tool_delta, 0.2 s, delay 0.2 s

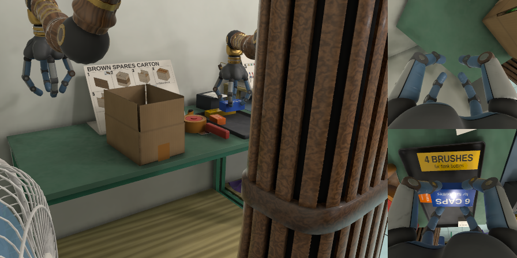R 186 405 1549, 0 100 0, 96 0 -26, 74, tips 0 -47 178, 46 -2 178, -2 47 178, -47 3 178. L -483 262 1129, -3 100 6, 83 -1 55, 50, tips 0 35 179, 35 0 179, 0 -35 179, -35 0 179. Base. Camera 1296, 0 33 94, 100 -1 0

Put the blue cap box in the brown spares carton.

R425466434500499497485t500505498i492506498m507493497r508492497 L500500500500500500501i500500500m500500500r500500500 B500500500
